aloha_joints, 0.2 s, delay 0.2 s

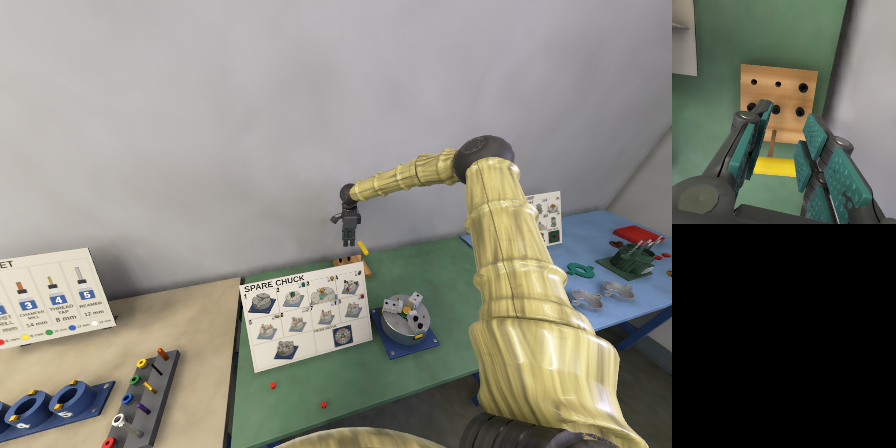R joints 115 40 34 80 121 58 -51, 853 -410 189, -1 1 -100, 95 -31 -2, 34. Torso joints 786. Base. Camera 132 -36 833, 76 -33 -57, -40 -92 0
[2.004, 0.693, 0.600, 1.394, 2.115, 1.019, -0.888, 0.30, 0.786, 0.000, 0.000, 0.000]

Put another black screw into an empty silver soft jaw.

[1.840, 0.632, 0.645, 1.258, 2.111, 0.957, -1.101, 0.30, 0.786, 0.000, 0.000, 0.000]
